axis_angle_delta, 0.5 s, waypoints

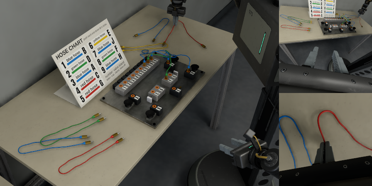R 214 -826 37, 0 0 -100, -83 56 0, 2. L 385 436 329, 30 -81 -50, -94 -34 0, 40. Base. Camera 825 1119 1232, -14 -73 -67, -98 18 1

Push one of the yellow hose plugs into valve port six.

right position: -1.2 -1.4 0.1; rotation: -0.09 -0.02 1.00 0.4; gripper: 0.0
left position: 0.0 0.0 0.0
base: 0.0 0.0 0.0
